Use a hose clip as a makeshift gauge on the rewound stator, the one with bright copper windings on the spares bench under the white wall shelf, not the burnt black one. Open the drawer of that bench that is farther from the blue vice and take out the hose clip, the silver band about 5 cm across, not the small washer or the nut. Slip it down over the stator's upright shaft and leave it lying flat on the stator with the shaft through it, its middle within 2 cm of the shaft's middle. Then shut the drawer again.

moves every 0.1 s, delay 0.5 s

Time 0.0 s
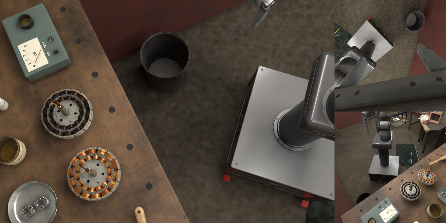C575 R536671354496600499430498571110e634608321

hold
R496506499499500502500
R491516497497501504500
R484529495495502507500
R477539493493503509500
R473546492491504511500
R471549492491504512500
R471549492491504513500
R471549491491504513500
R471548491490504514500
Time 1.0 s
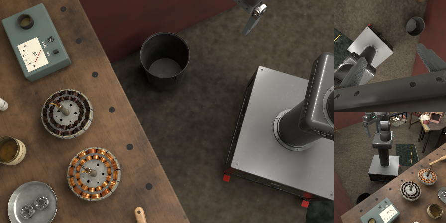C575 R532679353489599494431496573110e633608322

R471548492490503514500
R471548492491503513500
R470549492491504513500e464511521
R470548492491504513500
R471548493491504513500
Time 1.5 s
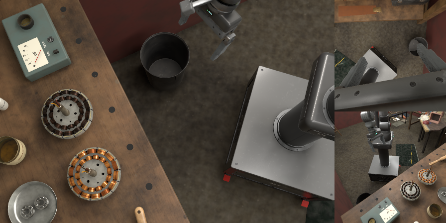C575 R517703349469593481437495578110e623609325

R471548492491504513500
R471548492491504513500
R470546492491504513500
R469545490490504513500
R468545491490504513500
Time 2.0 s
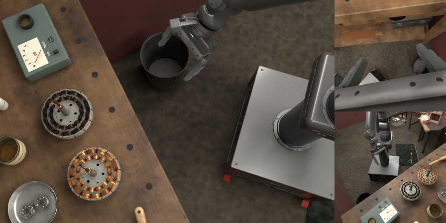C575 R503727345448580469443495582110e606614334

R468545490491503513500
R469544491492503513500
R470542490492504513500e457554519
R475536492493504511500
R481527494494503508500
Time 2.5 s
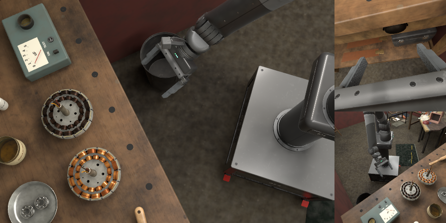C575 R488751340431561462449497586110e584628351

R488515497496501505500
hold
R498500500500500501500
R500499500
hold
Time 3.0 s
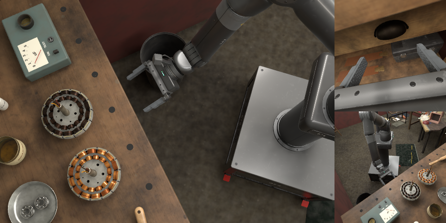C575 R474772336419541459455499589110e562653361

R498500499
R490499496
R483499493
R478499491
R477499491
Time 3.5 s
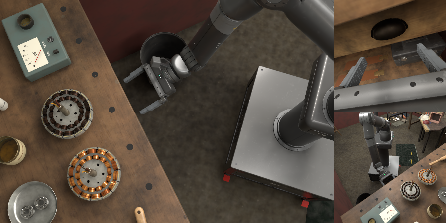C575 R472774335417538458455500589110e559659362

R478499490
R481499490
R483500492
R486500493
R492500496
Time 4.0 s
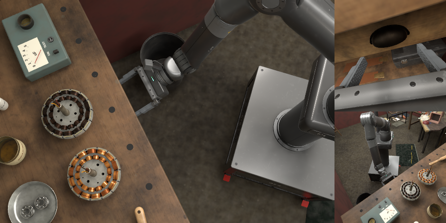C575 R465774333417538458455500589110e557661360

hold
R500500500
R500500500500499500460
R500500500500499500460
R500500500500500500460
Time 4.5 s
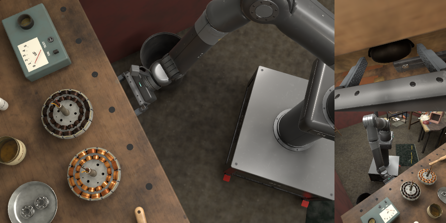C575 R456774328417538458455500589110e553664357

hold
hold
R500499501500500500460
R501499500500500500460
R501499499500500500490
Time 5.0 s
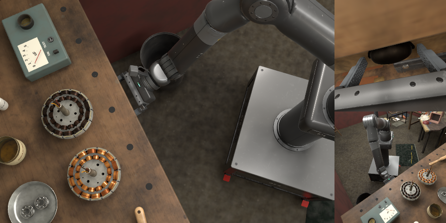C575 R456774328418538458454500589110e553664357

R501499499500500500490
R501499499500500500490
hold
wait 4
R509499503
R519499508
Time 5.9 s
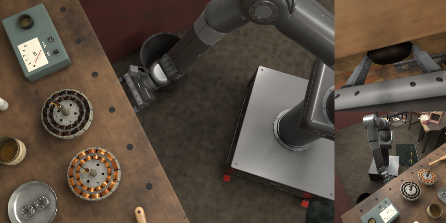C575 R456774328417538459455500589092e553664356

R533499515e513490515
R544500521500499499500
R550500525501499497500
R550500525502499495500
R552500526503499493500
R553500526504499492500
R552500526504499492500
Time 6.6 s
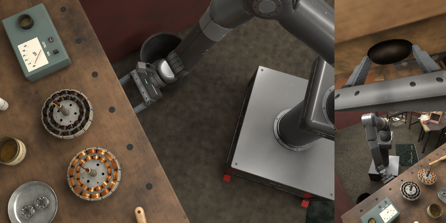C575 R464774332417538459455500589092e555662359

R552500526503500493500e524481511
R552500526503499494500e524484513
R552500527502500494500e524485513
R551500526502500495500
R551500526501500496500
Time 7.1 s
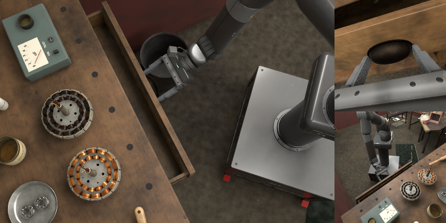C575 R489774345421547460455500589092e565652365

R552500527501500497500
R550500526
R545500524
R539500521500500498500
R529500516e515497511
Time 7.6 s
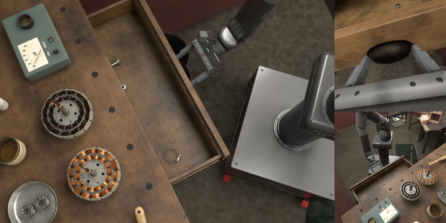C575 R515774358425555462455500589092e577644370

R520500512
R510500506500500499500
R504500503
hold
hold
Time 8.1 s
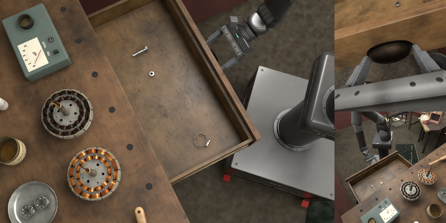C575 R538775370427557463455500589092e587642377

R500500501500500500518
hold
hold
hold
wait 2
R500494500
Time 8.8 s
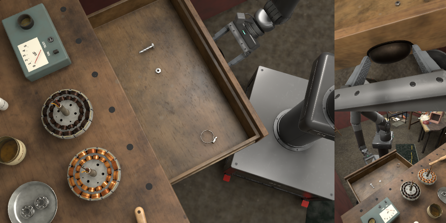C575 R542775372427557463455500589092e590641379

R501483501500500499500
R503467502501500498500
R504454502501500498500
R505446501501499498500
R504444500501498498500
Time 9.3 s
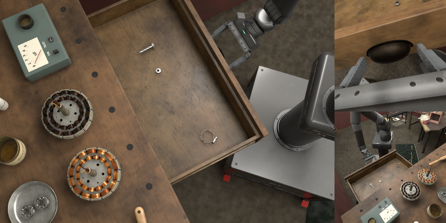C575 R542775372427557463455500589110e590641379

R502452494502494497460
R498467484502489497460
R494483476502484497460
R493494472502481498500e499498492
R493499470503479498500
